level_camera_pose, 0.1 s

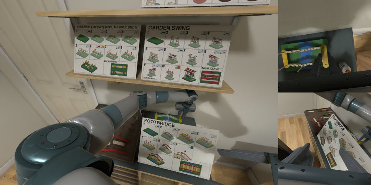R 270 403 122, -53 71 47, 66 0 75, 113. L 337 650 541, 3 99 13, 98 0 -21, 21. Base. Head 42 36. Camera 746, 0 59 81, 100 0 0
R567601280447571547566500575113 L584662385503599513598500479021 B500500500 E500500

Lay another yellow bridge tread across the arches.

R568601280447571547566500575113 L584663385503599513598500479015
